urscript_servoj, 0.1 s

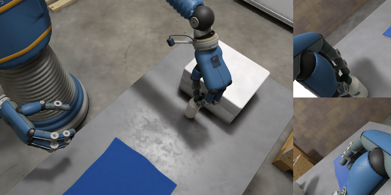R joints 113 30 22 124 -26 65 43, 697 -123 166, 47 81 -34, 87 -50 0, 84, tips 26 20 198, 37 130 200, 7 130 199, -22 131 194. L joints 96 19 61 30 -56 -46 -10, 1001 312 173, -2 -2 -100, -97 26 1, 14, tips 25 -53 197, 43 -98 200, 11 -88 197, -18 -69 90. Torso joints 305. Camera 1142 -229 993, -31 40 -86, 74 67 5
servoj([1.9712, 0.5282, 0.3836, 2.1599, -0.4505, 1.1426, 0.7541]) # right
rq_move(115) # right
set_thumb([0.026, 0.020, 0.198]) # right
set_index([0.037, 0.130, 0.200]) # right
set_middle([0.007, 0.130, 0.199]) # right
set_ring([-0.022, 0.131, 0.194]) # right
servoj([1.6840, 0.3285, 1.0627, 0.5257, -0.9789, -0.8052, -0.1776]) # left
rq_move(232) # left
set_thumb([0.025, -0.053, 0.197]) # left
set_index([0.043, -0.098, 0.200]) # left
set_middle([0.011, -0.088, 0.197]) # left
set_ring([-0.018, -0.069, 0.090]) # left
set_torso([0.305])

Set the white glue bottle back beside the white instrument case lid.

servoj([1.9710, 0.5291, 0.3833, 2.1600, -0.4527, 1.1424, 0.7548]) # right
rq_move(114) # right
set_thumb([0.026, 0.019, 0.198]) # right
set_index([0.037, 0.130, 0.199]) # right
servoj([1.6954, 0.3309, 0.9920, 0.5747, -1.0251, -0.7407, -0.0381]) # left
rq_move(255) # left
set_thumb([0.033, -0.076, 0.189]) # left
set_index([0.039, -0.075, 0.192]) # left
set_middle([0.011, -0.087, 0.197]) # left
